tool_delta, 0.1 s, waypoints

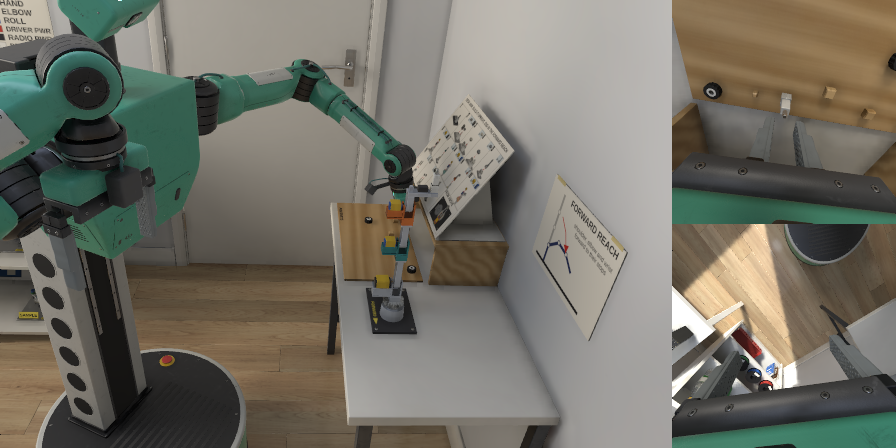R -241 378 517, 1 100 -1, 39 1 92, 110. L 256 811 1318, 21 98 1, -5 0 100, 25. Base. Camera 903, 3 53 85, 100 -6 0

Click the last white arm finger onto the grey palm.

R500499500499501500500 L501501506499500501500 B500500500
